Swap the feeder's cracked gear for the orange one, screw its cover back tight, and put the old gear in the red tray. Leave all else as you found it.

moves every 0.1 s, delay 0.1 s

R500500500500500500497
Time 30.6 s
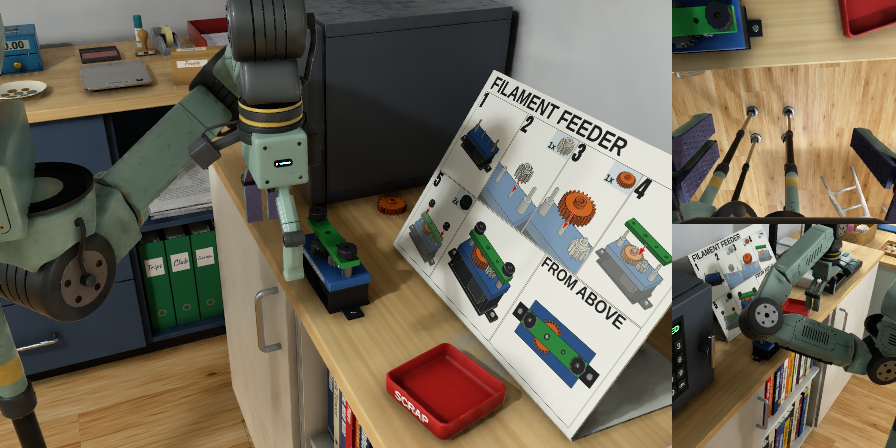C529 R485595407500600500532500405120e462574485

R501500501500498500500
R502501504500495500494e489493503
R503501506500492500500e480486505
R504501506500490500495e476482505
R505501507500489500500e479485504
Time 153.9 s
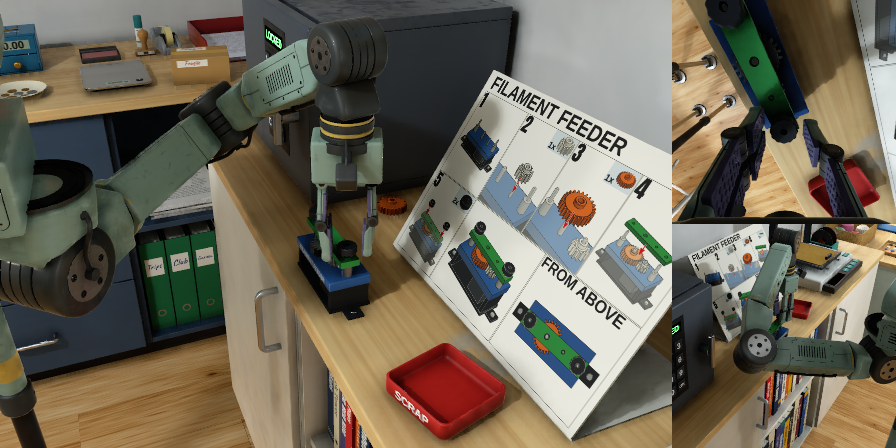C529 R504608432501600500600499497038e454591494

hold
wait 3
R500500500500500500462
hold
hold
hold
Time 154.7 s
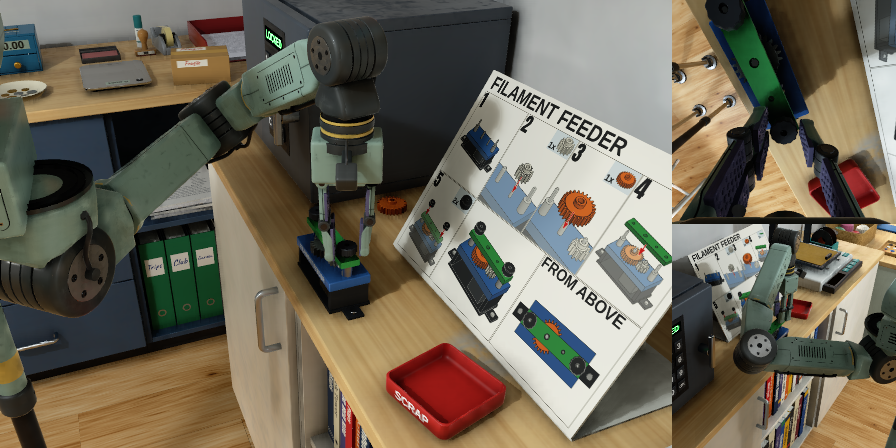C529 R504608432501600500600499498027e454591494

hold
hold
hold
hold
hold
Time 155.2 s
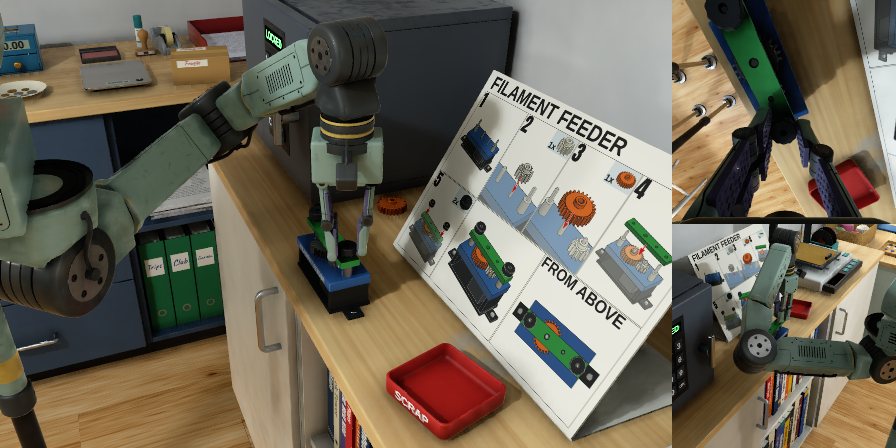C529 R504608432501600500600499498024e454591494

hold
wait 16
R500500500500493500500
R500500500500478500500
R500500500500467500500
R500500500500463500500
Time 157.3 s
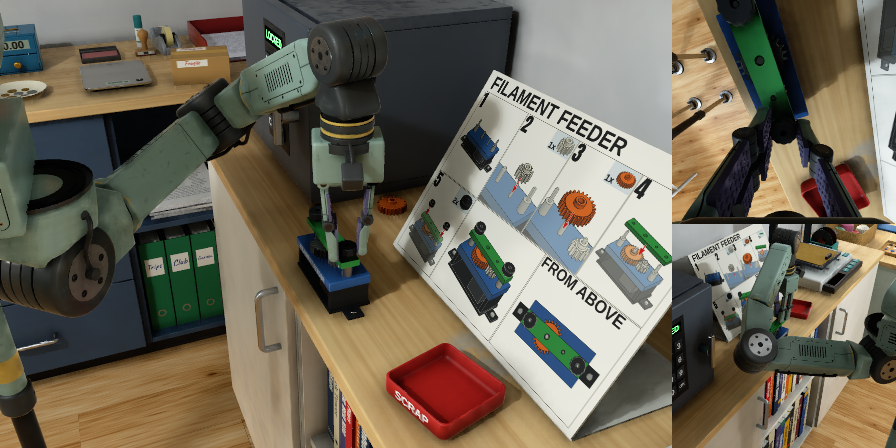C529 R504608432501600500599499512024e453589494

R500500500500462500500
R500500500500462500500
R500500500500462500500
R500500499500462500500
R500500499500462500500
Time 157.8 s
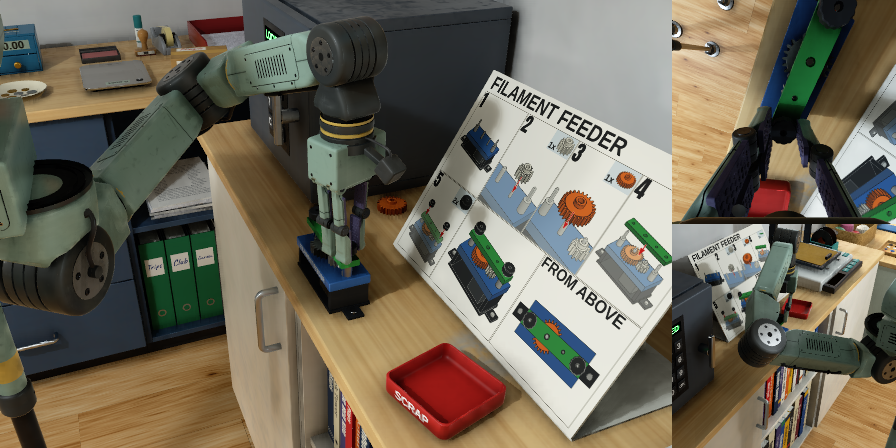C529 R504608432501600500567499574024e446579494

R500500499499462500500
R500500500499462500500
R500500500500462500500
R500500500499462500500
R500500500499462500500
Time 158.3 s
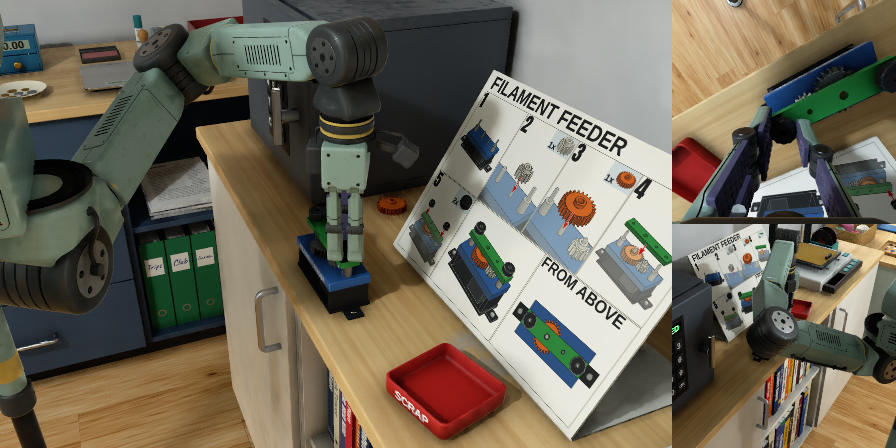C529 R504608432500600501503499600024e440568492

R500500500500462500500
R500500500500462500500
R500500500500500500500
hold
hold
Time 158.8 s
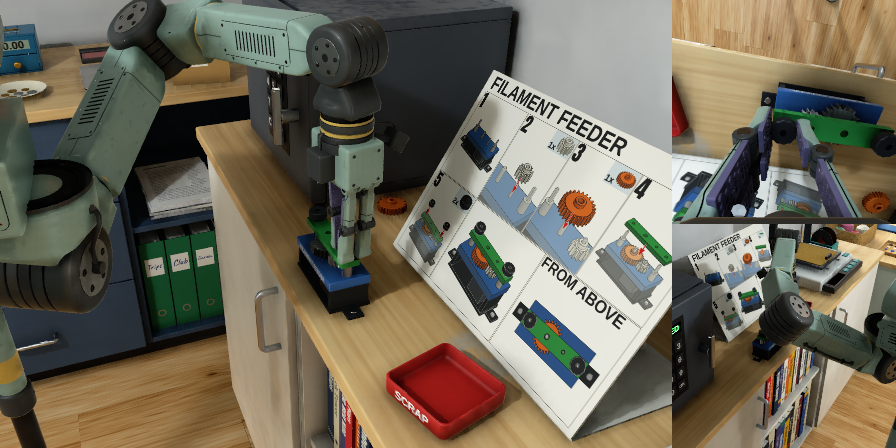C529 R504608432500600501454500589024e435559489

hold
hold
R500500500500500500515
R500500500500500500514
hold
